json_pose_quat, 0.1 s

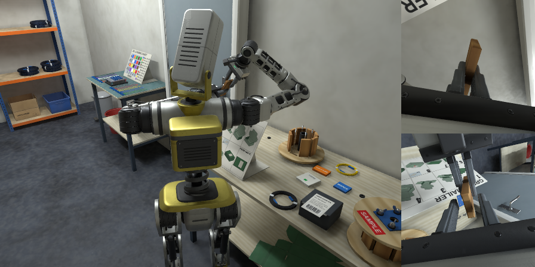R 379 -222 1214, 50 29 -82, 71 41 58, 36. L 406 -205 1170, 50 -86 0, 71 41 57, 11. Base. Camera -932 86 1620, 88 -11 -46, -13 -99 -2
{"right": {"position": [0.379, -0.222, 1.214], "rotation": [0.151, 0.478, 0.825, 0.261], "gripper": 0.036}, "left": {"position": [0.406, -0.205, 1.170], "rotation": [0.691, 0.520, 0.478, -0.153], "gripper": 0.011}, "base": [0.000, 0.000, 0.000]}

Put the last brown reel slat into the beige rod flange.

{"right": {"position": [0.381, -0.220, 1.213]}, "left": {"gripper": 0.000}}
